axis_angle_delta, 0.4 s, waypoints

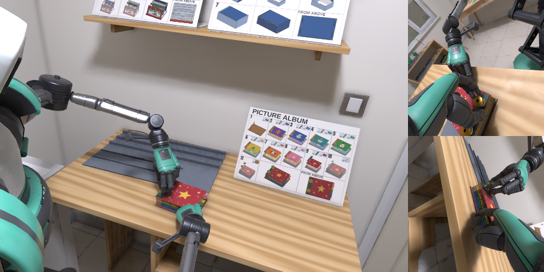R 478 123 0, 40 20 -90, 0 98 22, 0, tips 33 78 94, 29 110 121, 6 40 64, -10 37 59, -22 37 54. L 436 281 66, 0 -1 -100, -5 100 -1, 30, tips 15 -25 124, 24 -70 125, 6 -70 125, -10 -40 63, -22 -40 56. Base. Camera 171 -475 679, 42 78 -45, 89 -44 8

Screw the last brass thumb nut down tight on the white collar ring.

right position: 0.0 0.0 -0.1; rotation: -0.98 -0.17 -0.12 0.2; thumb: 0.0 0.0 0.0; index: 0.0 0.0 -0.1; middle: 0.0 0.0 0.0; ring: 0.0 0.0 0.0; little: 0.0 0.0 0.0
left position: -0.2 0.1 0.0; rotation: 0.00 -0.02 1.00 39.5; gripper: 3.1; thumb: 0.1 0.0 0.0; index: 0.0 -0.1 0.0; middle: 0.0 0.0 0.0; ring: 0.0 0.0 0.3; little: 0.1 0.1 0.3
base: 0.0 0.0 0.0
